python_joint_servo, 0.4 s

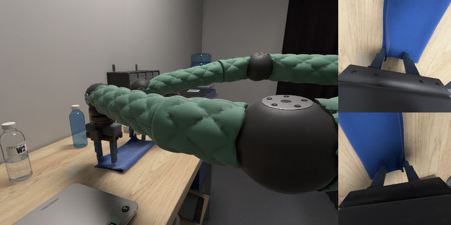R joints 96 7 -112 44 -75 72 -56, 1084 -28 36, 14 1 -99, 99 2 14, 50. L joints 85 16 -81 42 81 -91 -63, 1079 171 34, 0 0 -100, -100 -3 0, 50. Torso joints 642. Camera 659 604 336, 38 -89 -25, -92 -39 -1
right.servo_j([1.673, 0.124, -1.959, 0.766, -1.310, 1.259, -0.983])
right.gripper.move(0.050)
left.servo_j([1.480, 0.276, -1.412, 0.737, 1.408, -1.585, -1.094])
left.gripper.move(0.050)
torso.move(0.642)

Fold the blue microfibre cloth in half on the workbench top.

right.servo_j([1.649, 0.073, -1.952, 0.639, -1.328, 1.215, -1.043])
left.servo_j([1.489, 0.218, -1.408, 0.612, 1.370, -1.508, -1.160])
